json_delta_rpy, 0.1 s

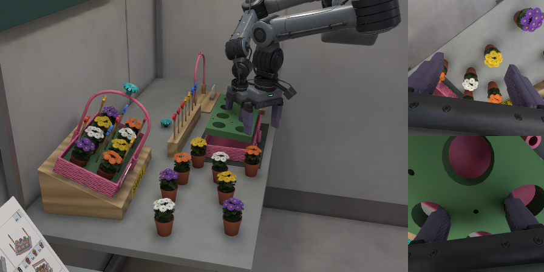R 382 -6 108, 9 -4 -100, -73 68 -9, 76. L 239 460 283, 0 0 -100, 71 71 1, 94. Base. Camera 162 1687 834, 18 -88 -43, -98 -21 3

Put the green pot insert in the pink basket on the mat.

{"right": {"position": {"x": 0.2, "y": 3.4, "z": -3.0}, "grip": 0.71}}
